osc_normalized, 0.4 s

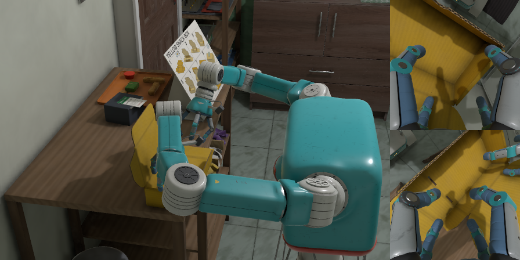R 445 -102 116, 19 52 -83, 97 4 25, 60, tips 0 -36 124, 37 0 123, 0 36 123, -36 0 123. L 464 89 88, 0 0 -100, -96 29 0, 110, tips 0 62 123, 62 0 123, 0 -61 123, -61 0 123. Base. Camera 121 1248 953, 20 -84 -51, -98 -22 -2

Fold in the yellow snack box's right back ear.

[0.243, -0.295, -0.176, 0.345, 0.336, -0.375, 0.05, 0.000, 0.000, 0.000, 0.000, 0.000, 0.000, 0.000, 0.000, 0.000, 0.000, 0.000, 0.000, 0.031, -0.116, -0.128, 0.000, -0.002, -0.687, -0.75, 0.000, 0.000, 0.000, 0.000, 0.000, 0.000, 0.000, 0.000, 0.000, 0.000, 0.000, 0.000, 0.000, 0.000, 0.000]
